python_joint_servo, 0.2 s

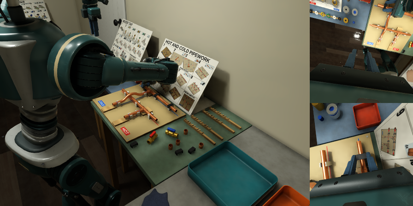R joints 70 21 -94 60 97 -43 -35, 596 -43 47, 21 49 -85, 92 -40 0, 30. L joints 130 34 -117 99 -58 84 32, 443 151 363, 0 0 -100, -40 -92 0, 30. Torso joints 470. Base. Camera -301 -658 683, 70 43 -58, 53 -85 1
right.servo_j([1.224, 0.360, -1.640, 1.053, 1.699, -0.756, -0.604])
right.gripper.move(0.030)
left.servo_j([2.277, 0.593, -2.038, 1.727, -1.012, 1.467, 0.555])
left.gripper.move(0.030)
torso.move(0.470)
base.move(0.000, 0.000, 0.000)

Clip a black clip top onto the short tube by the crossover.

right.servo_j([1.229, 0.368, -1.642, 1.068, 1.695, -0.758, -0.593])
right.gripper.move(0.000)
left.servo_j([2.279, 0.594, -2.038, 1.729, -1.012, 1.467, 0.557])
